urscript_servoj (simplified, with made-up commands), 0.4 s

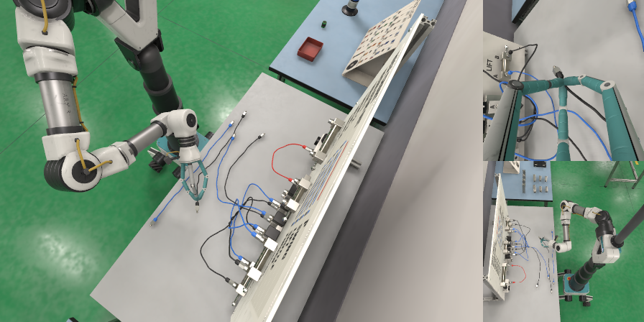R joints 53 44 -120 119 4 -106 -34, 443 -284 109, 55 -55 -63, -44 45 -78, 0, tips 0 -5 198, 6 2 198, -5 2 198. Torso joints 528. Base. Camera 709 -396 1038, -22 33 -92, 81 59 2
servoj([0.9316, 0.7692, -2.0896, 2.0832, 0.0635, -1.8428, -0.5939])
rq_move(255)
set_thumb([0.000, -0.005, 0.198])
set_index([0.006, 0.002, 0.198])
set_middle([-0.005, 0.002, 0.198])
set_torso([0.528])
set_base([0.000, 0.000, 0.0000])

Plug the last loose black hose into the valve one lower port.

servoj([1.0771, 0.7305, -2.1830, 2.1868, -0.0468, -1.7569, -0.8074])
rq_move(226)
set_thumb([0.000, 0.011, 0.191])
set_index([-0.016, -0.009, 0.187])
set_middle([0.017, -0.009, 0.187])
set_torso([0.527])
set_base([0.000, 0.000, -0.0002])
